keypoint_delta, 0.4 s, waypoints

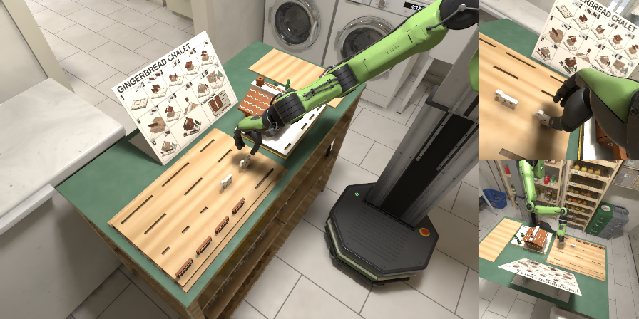R 17 729 627, -9 99 -13, -79 0 61, 29, tips 15 25 125, 24 69 126, 6 68 125, -10 40 66. Base. Camera 836, -1 78 62, 100 1 0

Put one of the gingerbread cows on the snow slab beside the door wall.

R500555499503501499496501505t500500500i500500500m500500500r500500500 B500500500
